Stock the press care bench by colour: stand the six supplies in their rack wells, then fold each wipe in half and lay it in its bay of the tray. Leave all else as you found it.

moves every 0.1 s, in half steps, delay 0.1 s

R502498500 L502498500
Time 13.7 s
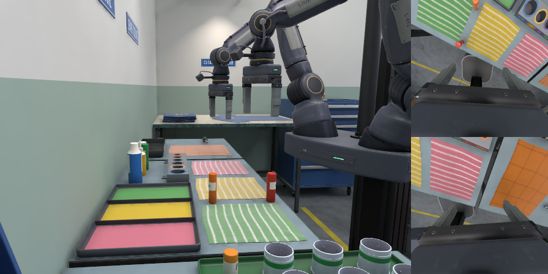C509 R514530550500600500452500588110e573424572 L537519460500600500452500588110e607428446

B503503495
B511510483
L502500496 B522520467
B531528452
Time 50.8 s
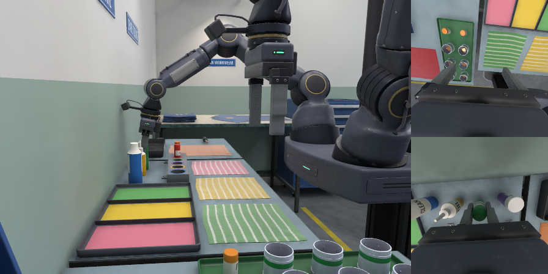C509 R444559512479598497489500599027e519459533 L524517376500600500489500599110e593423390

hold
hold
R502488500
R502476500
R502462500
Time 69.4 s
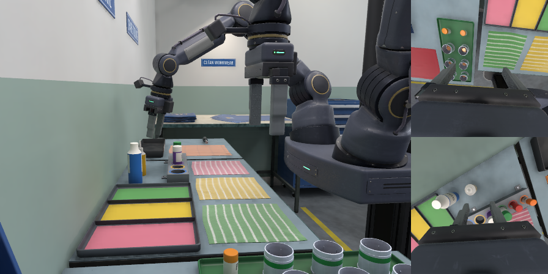C509 R455540499480598505527501596048e530443522 L524517376500600500489500599110e593423390

R470500490500468500500e478526516
R472500492500470502503
R476500494500474502500
R482500494500478500500
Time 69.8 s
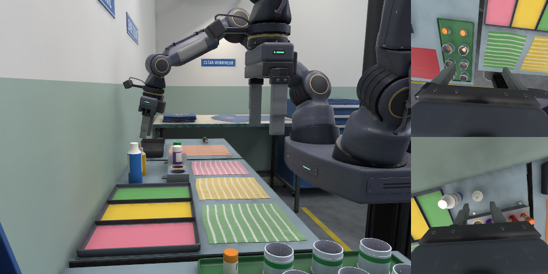C509 R449540496479598500503500600048e526448524 L524517376500600500489500599110e593423390

R486500498500482500500
R490498498500488500500
hold
R500498500
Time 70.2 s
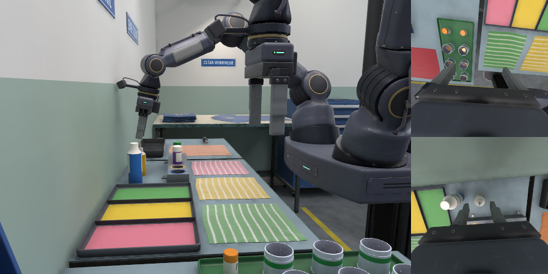C509 R445541495479598498490500599048e524451525 L524517376500600500489500599110e593423390

hold
hold
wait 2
R502508500
R502518500
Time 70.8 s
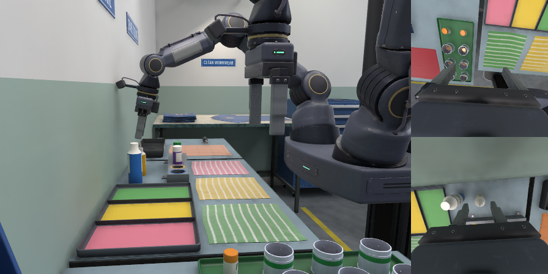C509 R445541495479598497489500599051e523451525 L524517376500600500489500599110e593423390

R502530502
R500540500500498502503
R502552500
R502560502
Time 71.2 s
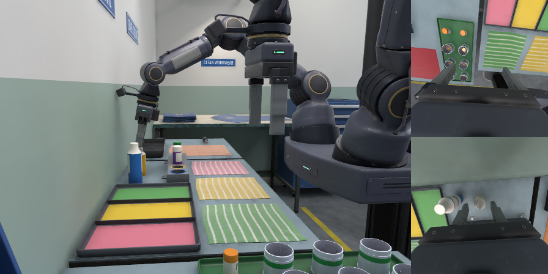C509 R445548495479598497489500599051e522454525 L524517376500600500489500599110e593423390

R502554502
R502546502498500500495
R502534502
R502526502
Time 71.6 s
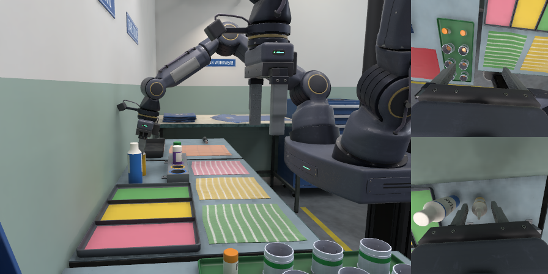C509 R445559495479598497489501599054e518459524 L524517376500600500489500599110e593423390

R502512500
R502502500
hold
R502498500500500500496
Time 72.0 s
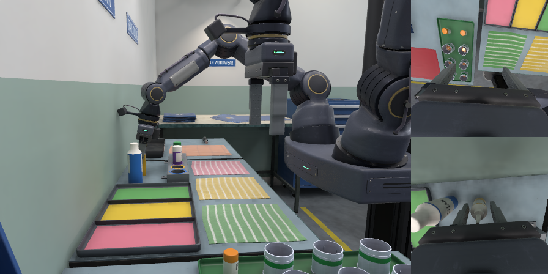C509 R445562495479598497489501599049e517461524 L524517376500600500489500599110e593423390

hold
R502498500500500500496
hold
R502498500500500500496
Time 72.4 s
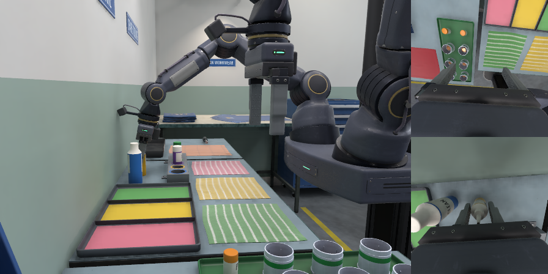C509 R445562495479598497489501599041e517461523 L524517376500600500489500599110e593423390

hold
R500498502500500500496
hold
R502498502500500500496
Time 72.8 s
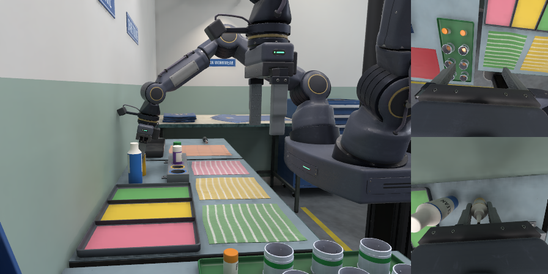C509 R445562495479598497489501599034e517461523 L524517376500600500489500599110e593423390

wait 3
R502488500
R500478500
R500464500
R502454500500502502500
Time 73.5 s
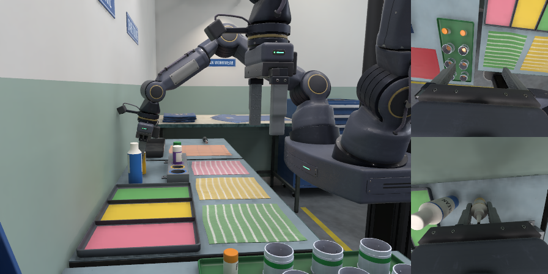C509 R445560495479598497489501599033e518460524 L524517376500600500489500599110e593423390

R510446498500508502500
R518446498500514500500
R526460496500522500500
R532482496500530500500
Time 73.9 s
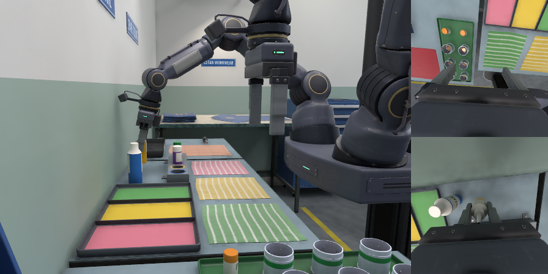C509 R446550495478598498494501600033e522453523 L524517376500600500489500599110e593423390

R536494496500534500500
R538496496500534498500
R538498494500534498500
R536498494500534500500
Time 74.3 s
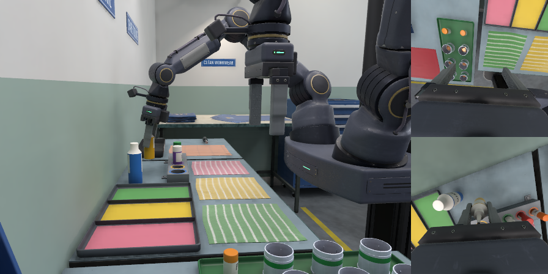C509 R453547494479598503518501598033e526447519 L524517376500600500489500599110e593423390

R538498496500534500500
R538500498500534500500
R538500496500534500500e514486484
R538498496500532500500
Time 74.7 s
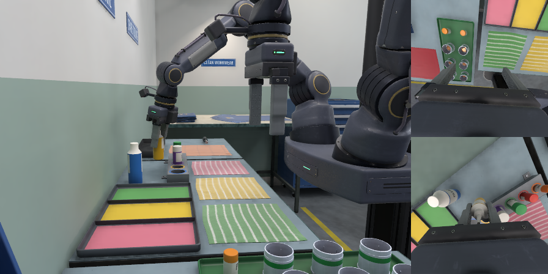C509 R461548493480598508542501591033e530443514 L524517376500600500489500599110e593423390

R538498496500532500500
R538500496500534500500
R540498496500536500500
R538498498500534500500
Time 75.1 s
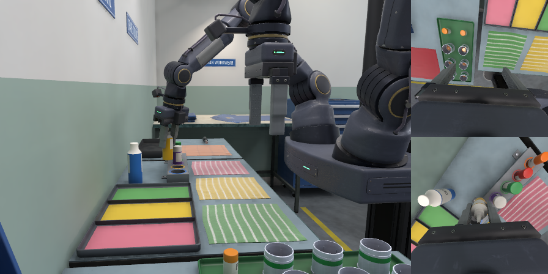C509 R469548492483598513564501577033e534440510 L524517376500600500489500599110e592423390

R532502498500528500500
R524508498500522500500
R516516498500514500500
R510520500500508500500
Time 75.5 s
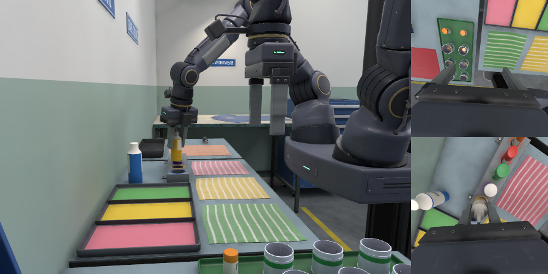C509 R476548492486598516579501562033e537438507 L524517376500600500489500599110e592423390

R504512502
hold
hold
hold
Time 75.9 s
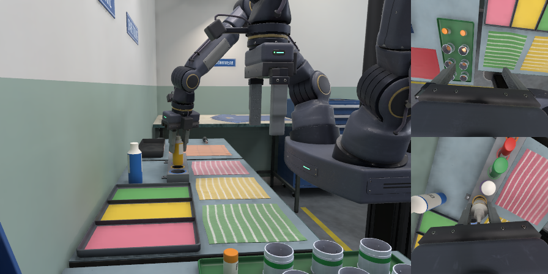C509 R477551492487598517581501559033e536439505 L524517376500600500489500599110e592423390

R502500500
hold
R502504498
R502510498
R502516500
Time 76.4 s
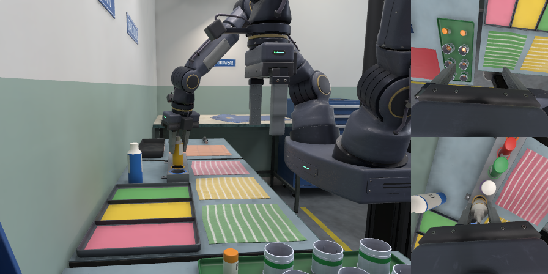C509 R477552491487598517581501559033e536440505 L524517376500600500489500599110e592423390

R502520502
R502522502
R502522500
R500520500
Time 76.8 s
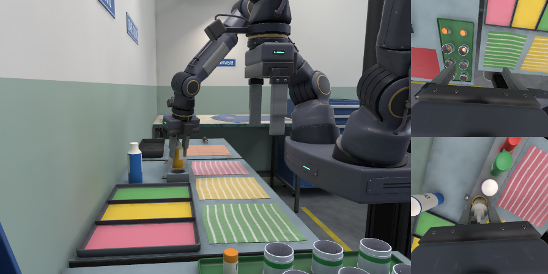C509 R477556491487598517581501559033e534442503 L524517376500600500489500599110e592423390

R500516500
R500512500
R502508500
hold
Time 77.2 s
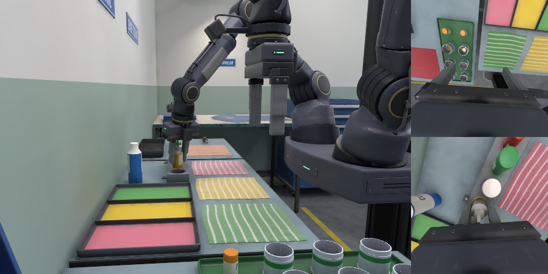C509 R476560491487598517581501559033e532444502 L524517376500600500489500599110e592423390

hold
R504502502
R504504502500500500514
R504504502500500500511
hold
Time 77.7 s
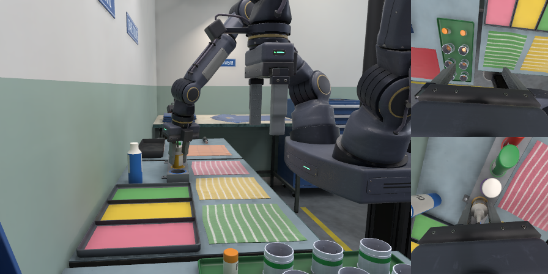C509 R476561491486598517581501559033e532444502 L524517376500600500489500599110e592423390

hold
hold
hold
hold
